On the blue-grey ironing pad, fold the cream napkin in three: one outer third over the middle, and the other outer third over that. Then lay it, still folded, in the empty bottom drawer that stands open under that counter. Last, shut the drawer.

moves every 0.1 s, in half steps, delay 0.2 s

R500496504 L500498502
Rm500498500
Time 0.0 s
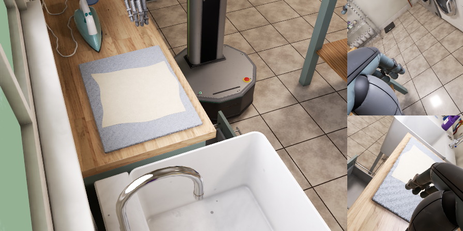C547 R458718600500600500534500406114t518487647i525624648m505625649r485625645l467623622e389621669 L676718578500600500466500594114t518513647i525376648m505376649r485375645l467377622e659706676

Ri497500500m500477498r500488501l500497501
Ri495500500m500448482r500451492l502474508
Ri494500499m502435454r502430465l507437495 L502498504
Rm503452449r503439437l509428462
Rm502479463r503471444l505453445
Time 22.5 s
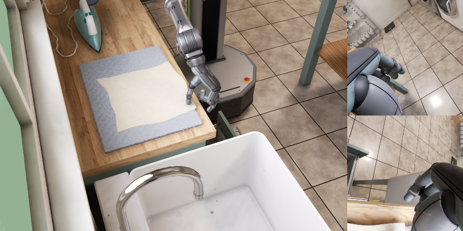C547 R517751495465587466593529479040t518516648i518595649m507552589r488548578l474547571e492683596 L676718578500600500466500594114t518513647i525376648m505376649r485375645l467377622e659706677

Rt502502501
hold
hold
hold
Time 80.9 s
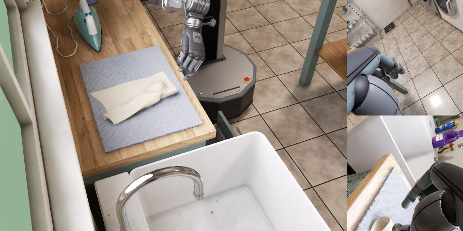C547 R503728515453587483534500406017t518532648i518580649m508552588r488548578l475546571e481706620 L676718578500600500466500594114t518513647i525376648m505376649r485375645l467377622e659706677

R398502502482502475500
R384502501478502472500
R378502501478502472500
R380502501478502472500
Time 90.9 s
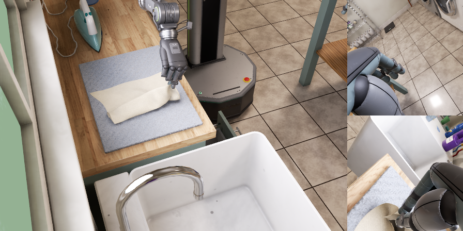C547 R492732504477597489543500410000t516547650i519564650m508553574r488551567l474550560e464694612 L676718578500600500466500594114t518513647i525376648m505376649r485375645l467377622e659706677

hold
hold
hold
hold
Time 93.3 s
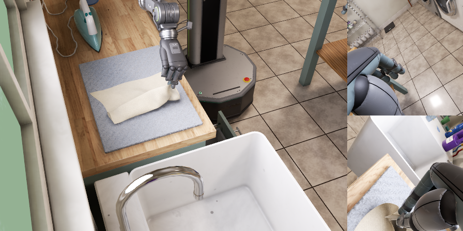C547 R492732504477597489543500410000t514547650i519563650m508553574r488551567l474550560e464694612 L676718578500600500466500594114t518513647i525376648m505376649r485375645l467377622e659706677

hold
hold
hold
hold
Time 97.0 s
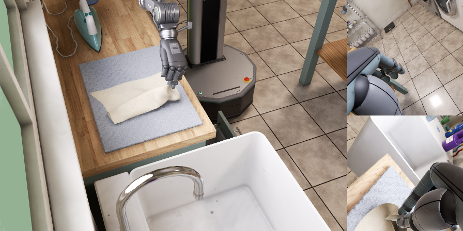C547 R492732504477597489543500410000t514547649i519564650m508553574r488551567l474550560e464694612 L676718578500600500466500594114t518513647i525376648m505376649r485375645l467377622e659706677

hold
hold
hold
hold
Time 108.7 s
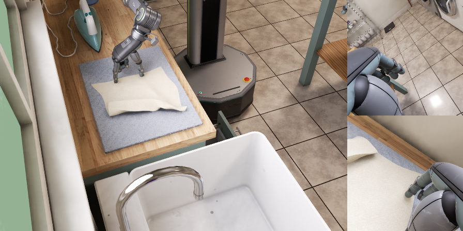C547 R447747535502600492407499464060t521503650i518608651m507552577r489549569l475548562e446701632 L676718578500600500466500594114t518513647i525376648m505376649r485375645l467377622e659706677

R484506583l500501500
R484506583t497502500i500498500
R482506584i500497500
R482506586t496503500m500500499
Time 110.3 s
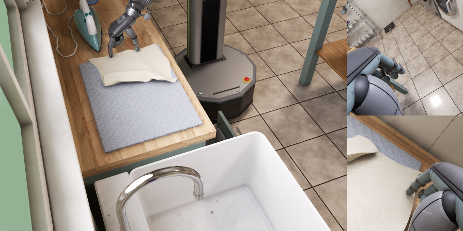C547 R439748575503600492407500464066t522498648i518613649m507552582r488549573l474548566e423700666 L676718578500600500466500594114t518513647i525376648m505376649r485375645l467377622e659706676

Rm500500502r500500502
R498498506
R500482504m500500501
R500462498r500500501
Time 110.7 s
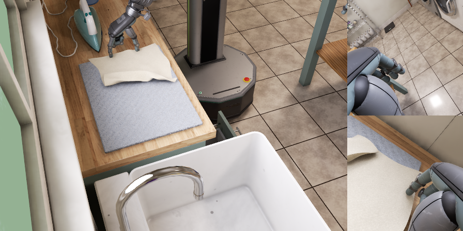C547 R439748575503600493407500464066t522498648i519613649m507552585r488548576l475547569e423700666 L676718578500600500466500594114t518513647i525376648m505376649r485375645l467377622e659706676

R495442482500500500500m500500501l500499501
R492434471t499496500i499505500m500500503r500500502l500500502
R492448473t500496500l500500502
Rl500500501
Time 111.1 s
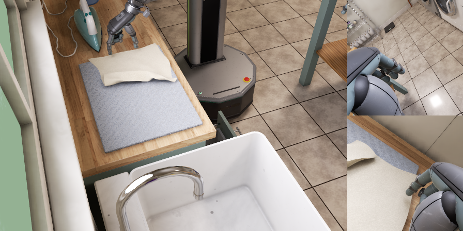C547 R438743574502600493407500464065t518498648i518612649m507551586r489548577l475547569e421697664 L676718578500600500466500594114t518513647i525376648m505376649r485375645l467377622e659706676

Ri500501500
hold
hold
hold
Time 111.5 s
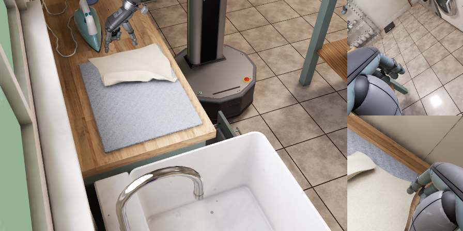C547 R437738570503600493407500464072t518495648i517617649m507551589r488548578l475547571e419693659 L676718578500600500466500594114t518513647i525376648m505376649r485375645l467377622e659706676

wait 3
R500498502
hold
hold
R486488475499504488500t500501500i500499500
R472478446498508476500t500505500i500495500
R455468413495510466500t500508500i500492500
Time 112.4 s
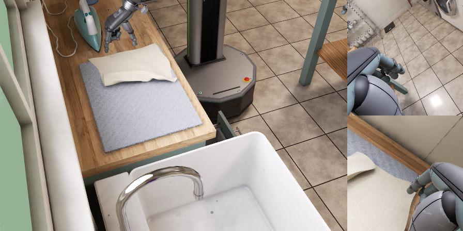C547 R437738570503600493407500464072t518494648i518617649m507551589r488548578l475547571e419693659 L676718578500600500466500594114t518513647i525376648m505376649r485375645l467377622e659706676

R448464398495512462500t499510500i500490500
R444462390495512460500t499510500i500490500
R443462388495512460500t500510500i500490500
R450474395495512462500t500510500i500490500
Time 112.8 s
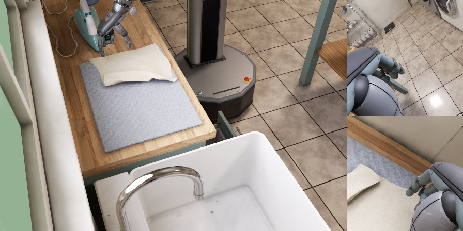C547 R432735559516598492406513468060t518502648i518609650m507551589r489548578l475547571e413682651 L676718578500600500466500594114t518513647i525376648m505376649r485375645l467377622e659706676

R457492407495510466500t500509500i500490500
R468520426496510472500t500509500i500489500
R478542444496508478500t500509500i500495500
R487554461497506482500t500508500i500495500
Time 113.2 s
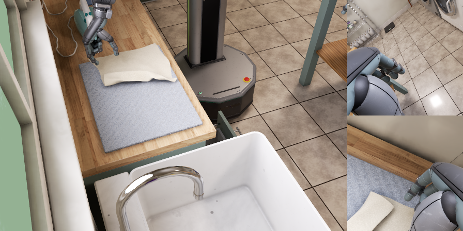C547 R425731542536593489409532474042t518514648i518596650m507551589r488548578l475547571e412672641 L676718578500600500466500594114t518513647i525376648m505376649r485375645l467377622e659706677

R494552472497504486500t500503500i500496500
R499536486t500499499i500497499
R502520494t501504499i501493499m500500498r500500499l500500499
Rt500501500i500499500m500501500r500500501l501500500
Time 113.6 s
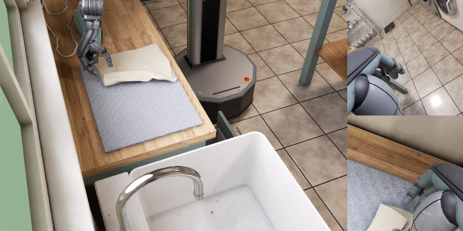C547 R422738534546588487413542476029t518523648i518589650m507551589r488548578l475547571e417675635 L676718578500600500466500594114t518513647i525376648m505376649r485375645l467377622e659706677

hold
Rm500500501l500500501
hold
R502498502
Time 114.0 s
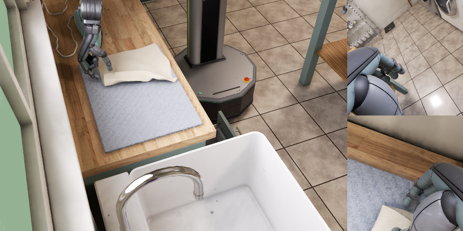C547 R423741533547587486413544476028t518524648i518587649m507552588r489548579l475547571e418676634 L676718578500600500466500594114t518513647i525376648m505376649r485375645l467377622e659706677

R512504499502500500500
R520510496
R526512498
R526510500502498500500
R522502502504498496500
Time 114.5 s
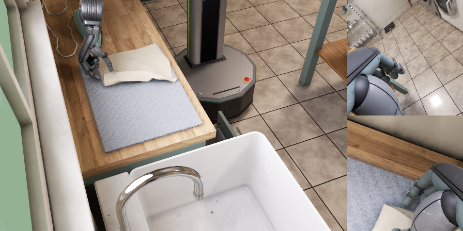C547 R424741532548587486413544477028t518524648i518587649m507552588r489548579l474547571e420677633 L676718578500600500466500594114t518513647i525376648m505376649r485375645l467377622e659706677

R518496505503500490500
R512494505506500479500
R508492505508500471500
R506490504509500465500
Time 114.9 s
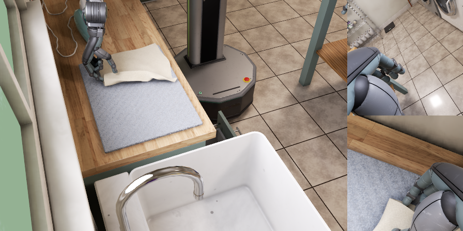C547 R427743532549586488414546477028t518524648i518587649m507552588r489548579l474547571e421679632 L676718578500600500466500594114t518513647i525376648m505376649r485375645l467377622e659706677

R506488504509500463500
R508486501507500465500
R510486501508500467500
R508488503506500471500
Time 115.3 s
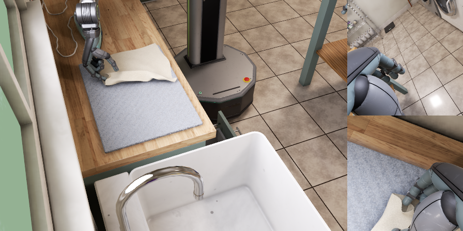C547 R429742533563577492423561480028t518524648i518587649m507552588r489548579l474547571e421676630 L676718578500600500466500594114t518513647i525376648m505376649r485375645l467377622e659706677

R508488503506500477500
R506490504505500486500
hold
hold
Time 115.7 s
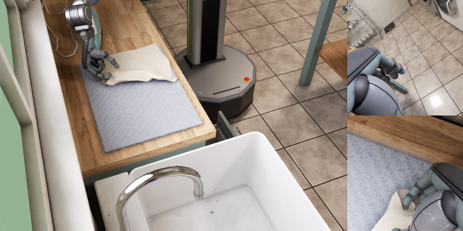C547 R431740533575566495434573482028t518524648i518587649m507552588r489548579l474547571e422673626 L676718578500600500466500594114t518513647i525376648m505376649r485375645l467377622e659706677

R502496504
hold
hold
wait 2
R502496504
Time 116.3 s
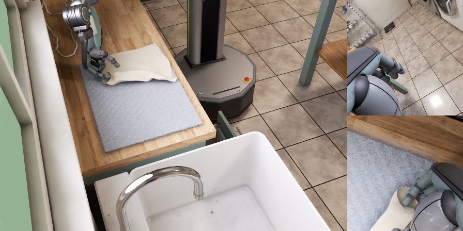C547 R432739533577564496437575483028t518524648i518587649m507552588r489548579l474547571e423673625 L676718578500600500466500594114t518513647i525376648m505376649r485375645l467377622e659706677

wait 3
R502496504498486506500
R502496504497472510500
R504496506495460516500
R504496506495454518500
R504496506496454520500
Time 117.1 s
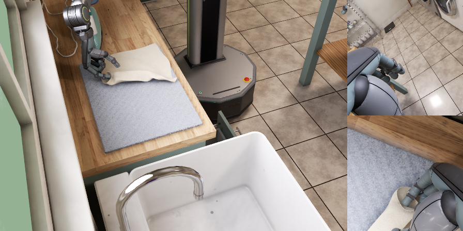C547 R432739533576565499436574479028t518524648i518587649m507552588r489548579l474547571e423673625 L676718578500600500466500594114t518513647i525376648m505376649r485375645l467377622e659706677

R506496506495454518500
R507496508497454518500
R507498508497452518500
R505498508495452518500
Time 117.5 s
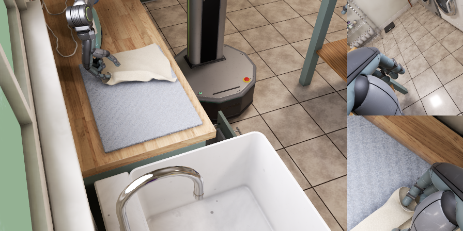C547 R432740534567573515436567462028t518524648i518587649m507552588r489548579l474547571e425673622 L676718578500600500466500594114t518513647i525376648m505376649r485375645l467377622e659706677

R504496506493454519500
R503496508491454517500
R503496508491454517500
R501498508489452515500
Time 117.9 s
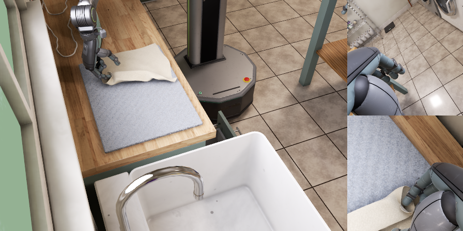C547 R432740535554579529442560445028t518524648i518587649m507552588r489548579l474547571e427673621 L676718578500600500466500594114t518513647i525376648m505376649r485375645l467377622e659706677

R500498506489452515500
R501498508489452513500
R501498508489454513500
R501498510489454513500
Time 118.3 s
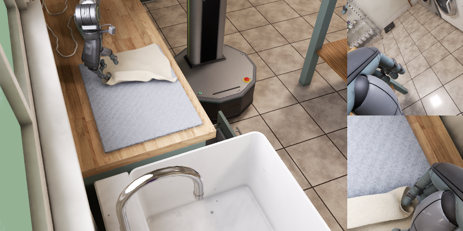C547 R431740536538585537454552428028t518524648i518587649m507552588r489548579l474547571e427675622 L676718578500600500466500594114t518513647i525376648m505376649r485375645l467377622e659706677

R501498510489454513500
R501498510489452515500
R501498510489452513500
R501498510487452513500
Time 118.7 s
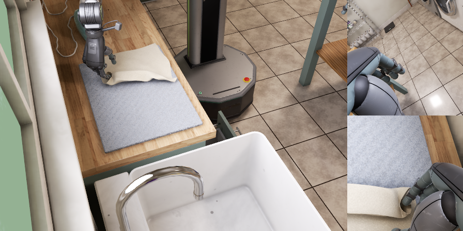C547 R430741537522589540470545416028t518524648i518587649m507552588r489548579l474547571e425676624 L676718578500600500466500594114t518513647i525376648m505376649r485375645l467377622e659706677

R499498508487454511500
R497500508484454507500
R497500508482454505500
R495500508482454503500
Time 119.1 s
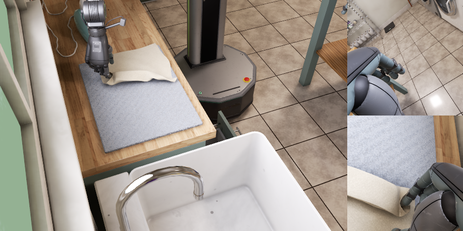C547 R429741538505593537490538408028t518524648i518587649m507552588r489548579l474547571e424677628 L676718578500600500466500594114t518513647i525376648m505376649r485375645l467377622e659706677

R495500508480454504500
R494500506480454502500
R494502506480454502500
R494500506480454502500
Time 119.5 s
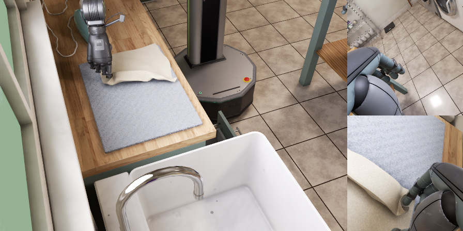C547 R428742539494596528513529405028t518524648i518587649m507552588r489548579l474547571e420677632 L676718578500600500466500594114t518513647i525376648m505376649r485375645l467377622e659706677

R493500509480454504500
R493500509480454502500
R493502509480454500500
R492502507480456496500
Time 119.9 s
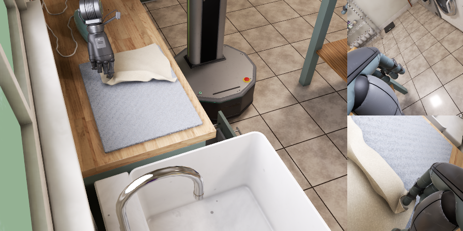C547 R427742539487598516537519409028t518524648i518587649m507552588r489548579l474547571e416676637 L676718578500600500466500594114t518513647i525376648m505376649r485375645l467377622e659706677

R490504505479458490500
R488504503477458486500
R488506503477458484500
R488506505475458484500
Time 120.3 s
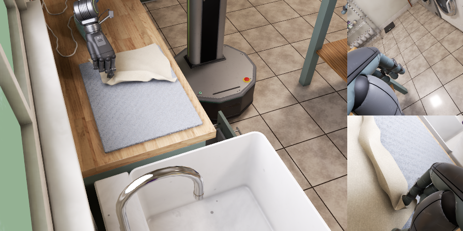C547 R425743539486599502558510419028t518524648i518587649m507552588r489548579l474547571e414675640 L676718578500600500466500594114t518513647i525376648m505376649r485375645l467377622e659706677

R490504503477462486500
R492502503481472489500
hold
hold
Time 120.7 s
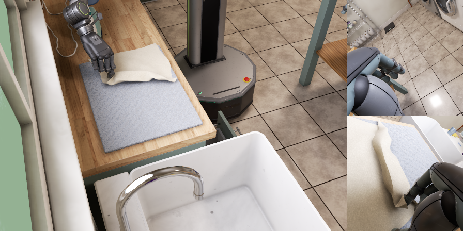C547 R424745538496599487575495434028t518524648i518587649m507552588r489548579l474547571e413674641 L676718578500600500466500594114t518513647i525376648m505376649r485375645l467377622e659706677

hold
hold
hold
R504498502t500503500i500498500
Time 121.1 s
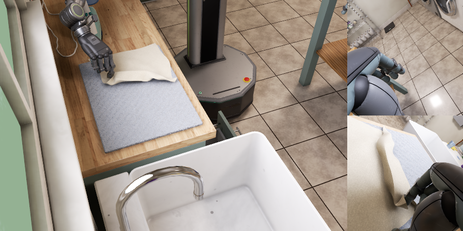C547 R423745538500598482579489440028t518524648i518587649m507552588r489548579l474547571e413675641 L676718578500600500466500594114t518513647i525376648m505376649r485375645l467377622e659706677

R506498502t500506500i500494500
R508498501t500506500
R510498501t500506500i500494500
R510498501t500505500i500494500
R510498501t500505500i500494500
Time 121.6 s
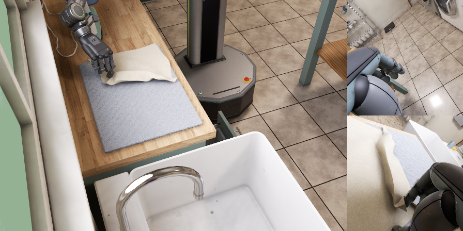C547 R424745538500598482579490440020t518529648i518582650m507552588r489548579l474547571e414675641 L676718578500600500466500594114t518513647i525376648m505376649r485375645l467377622e659706677

R508496499t500505500i500494500
R508496499t500505500i500494500
R508496497t500505500i500494500
R508496497t500505500i501493500
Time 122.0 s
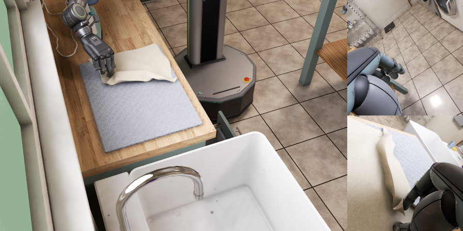C547 R425745537500598482579489440010t518535648i519575650m507552588r489548579l474547571e414675640 L676718578500600500466500594114t518513647i525376648m505376649r485375645l467377622e659706677

R508496497t500505500i501493500
R508496497t500505500i501493500
R508496499t500506500i501493500
R508496499t500506500i501493499
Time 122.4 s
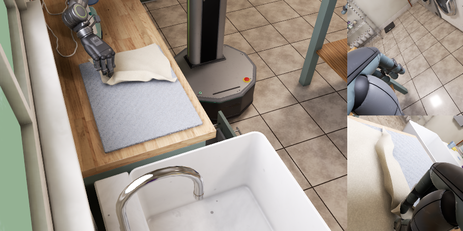C547 R426745537500598482579490440001t518541648i519567650m507552588r489548579l474547571e415676640 L676718578500600500466500594114t518513647i525376648m505376649r485375645l467377622e659706677

R506496500t500506499i501493498
Rt500507499
Rt500507499
Rt500505498i500496499r500500499
